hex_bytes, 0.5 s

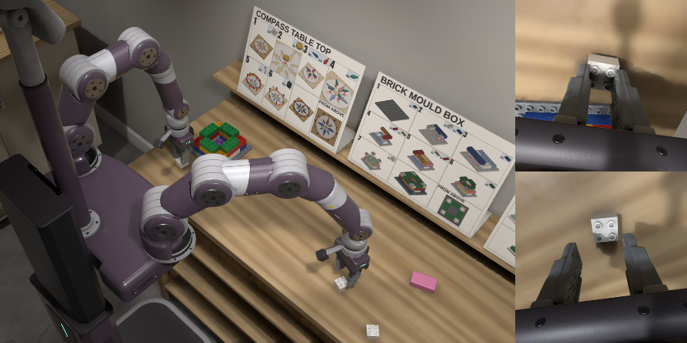R 272 1376 853, 1 100 0, -50 0 87, 44. L -218 1405 1306, 0 100 1, -66 -1 75, 25. Base. Camera 1448, 2 75 66, 100 -2 0

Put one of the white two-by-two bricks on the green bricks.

80080080080080080086D7F580E646800800800C5A800800800
